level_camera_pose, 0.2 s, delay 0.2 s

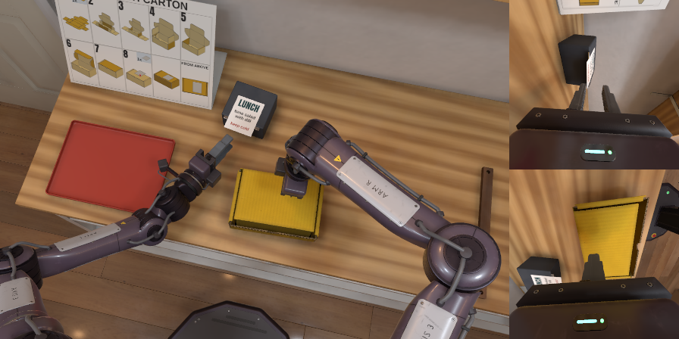R 79 991 304, -10 99 5, -19 3 -98, 0. L -71 1044 419, 60 14 79, 8 -99 11, 30. Base. Camera 2023, 0 95 32, 100 0 0
R520748326490599505481503402000 L482761355560514579508401511030 B500500500

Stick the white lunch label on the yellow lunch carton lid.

L483762357
